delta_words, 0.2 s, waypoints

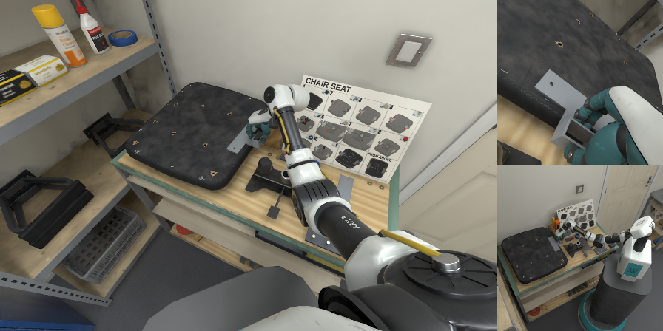R 38 556 579, 1 100 0, -88 1 47, 22, tips 16 26 124, 24 63 125, 6 63 125, -10 43 56, -22 42 51. Base. Head -20 50. Camera 677, 0 78 63, 100 0 0

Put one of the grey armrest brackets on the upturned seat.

R right 0 tipaway 0 close 15t503527491i498486495m500487494r500499500l500500500 B500500500
